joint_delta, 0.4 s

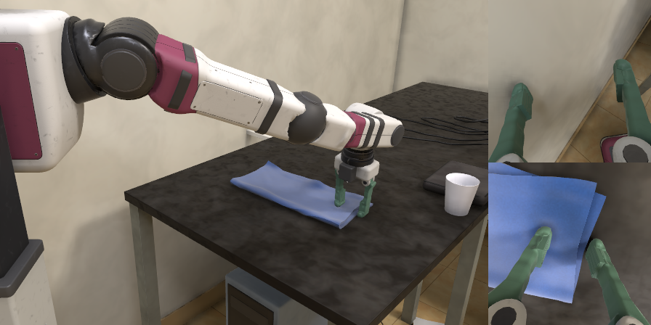R joints 10 66 33 -107 71 -6, 331 -629 719, 13 -2 -99, -70 -71 -7, 45. L joints -43 -5 101 -107 13 101, 287 212 661, 84 0 -54, 0 -100 0, 100. Torso joints 660. Camera -602 -368 1221, 92 -2 -39, -1 -100 0

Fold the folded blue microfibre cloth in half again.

R510488514480503522473 L499497501495500502500
